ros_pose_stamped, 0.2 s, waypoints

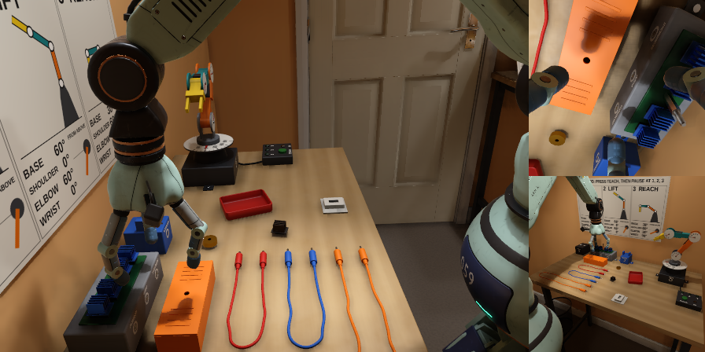R 542 52 101, 6 -1 -100, 99 -15 6, 88, tips 0 -53 147, 45 26 147, -44 25 148. Base. Camera 371 509 433, 3 -90 -43, -100 0 -6
pose: {position: {x: 0.5424, y: 0.0521, z: 0.1015}, orientation: {x: 0.759, y: 0.650, z: 0.020, w: 0.021}}
gripper: {position: 0.0879}
thumb: {thumb_x: 0.0000, thumb_y: -0.0527, thumb_z: 0.1473}
index: {index_x: 0.0448, index_y: 0.0263, index_z: 0.1475}
middle: {middle_x: -0.0444, middle_y: 0.0253, middle_z: 0.1477}
base: {forward: 0.0000, left: 0.0000, turn_left: 0.000}

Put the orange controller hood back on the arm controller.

pose: {position: {x: 0.5284, y: 0.0563, z: 0.0855}, orientation: {x: 0.724, y: 0.689, z: 0.023, w: 0.026}}
gripper: {position: 0.1002}
thumb: {thumb_x: 0.0000, thumb_y: -0.0583, thumb_z: 0.1462}
index: {index_x: 0.0498, index_y: 0.0294, index_z: 0.1464}
middle: {middle_x: -0.0507, middle_y: 0.0293, middle_z: 0.1460}
base: {forward: 0.0000, left: -0.0002, turn_left: 0.000}
